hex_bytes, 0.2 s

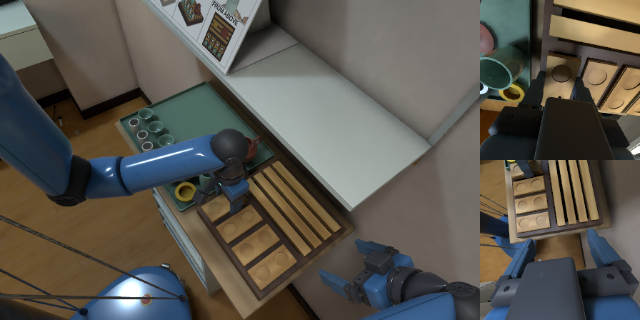R 239 614 181, -38 77 52, 81 0 59, 94. L 6 719 367, 1 100 0, 59 -1 -81, 51. Base. Camera 778, 4 83 56, 100 -5 0

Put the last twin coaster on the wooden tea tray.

8008008008008008000008038008228008008007E8800800800
